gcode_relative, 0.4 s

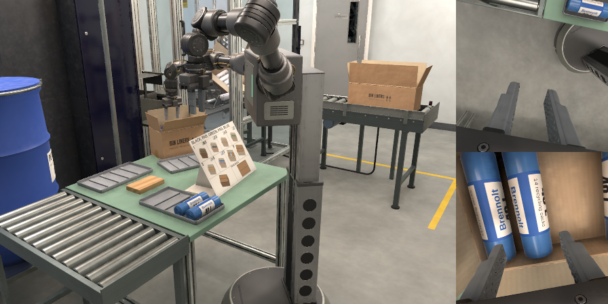R 501 -702 248, 6 -10 -99, -87 -50 0, 62. L 361 366 529, 0 0 -100, -70 -71 0, 30. Base. Camera 379 1683 826, -8 -94 -32, -100 9 -2

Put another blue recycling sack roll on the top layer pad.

T1 G91 G1 X-11.4 Y80.3 Z37.7 A-0.2 B0.0 C11.9 S62.2
